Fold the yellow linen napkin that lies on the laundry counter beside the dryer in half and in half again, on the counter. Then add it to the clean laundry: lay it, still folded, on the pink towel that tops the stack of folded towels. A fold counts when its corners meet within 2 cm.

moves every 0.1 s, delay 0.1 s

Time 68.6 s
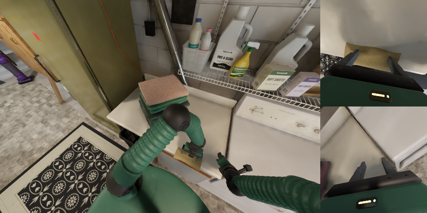C549 R585688314524574562573529438056e570562254 L535712315500600500595500468100e493577302 E525549

E417499
E451500
hold
hold
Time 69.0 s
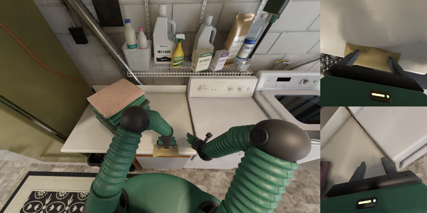C549 R550688338501574567590529467056e556562276 L503712323500600500600500503100e468577296 E505549

hold
hold
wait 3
L499503499
L499503501 B498500500
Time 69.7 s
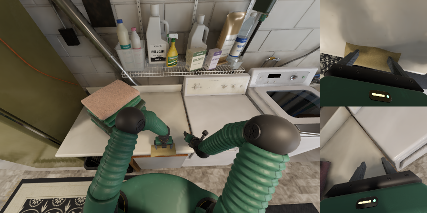C549 R548688339500574567590529468056e556562277 L502712323500600500600500505100e467577296 E504549

L499503502 B497500500
L499503503 B496500500
L499503505 B494500500
L499503507 B493500500
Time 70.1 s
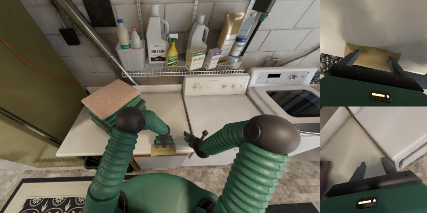C549 R548688339500574567590529468056e556562277 L502712324500600500600500505100e467577296 E504549

L499503507 B492500500
L499503509 B491500500
L499503510 B490500500
L499503511 B489500500
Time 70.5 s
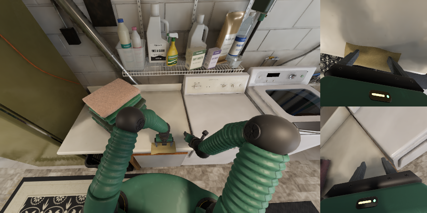C549 R548688339500574567590529468056e556562277 L502712328500600500600500505100e466579298 E504549

L499503512 B488500500
L500503513 B487500500
L500503514 B486500500
L500503515 B485500500
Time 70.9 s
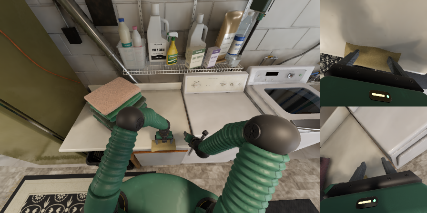C549 R548688339500574567590529468056e556562277 L502712334500600500600500505100e465581300 E504549

L500503516 B485500499
L500503516 B485500499
L500503516 B484500500
L500503517 B483500500
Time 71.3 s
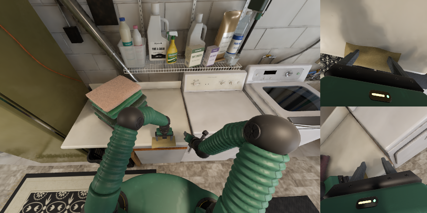C549 R548688339500574567590529468056e556562277 L503712341500600500600500505100e464585302 E504549

L500503517 B483500500
L500503518 B483500500
L500503518 B483500500
L500503518 B483500500
